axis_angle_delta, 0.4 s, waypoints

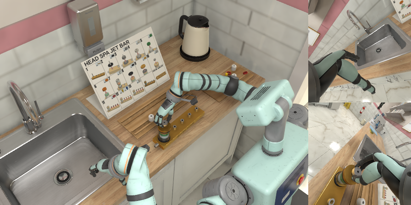R 477 118 130, -1 0 -100, 15 99 0, 20, tips 13 24 104, 21 56 105, 5 56 105. L 356 479 272, 0 1 -100, -91 -42 -1, 81, tips 13 10 103, 18 -89 104, 3 -90 105. Base. Camera -89 690 1118, 50 -46 -73, -68 -73 -1

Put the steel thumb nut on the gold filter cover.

right position: -0.1 0.0 -0.6; gripper: 0.5; thumb: 0.1 1.4 -0.4; index: -0.1 -0.8 -0.2; middle: 0.0 -0.7 -0.2
left position: 0.0 0.0 0.0
base: 0.0 0.0 0.0
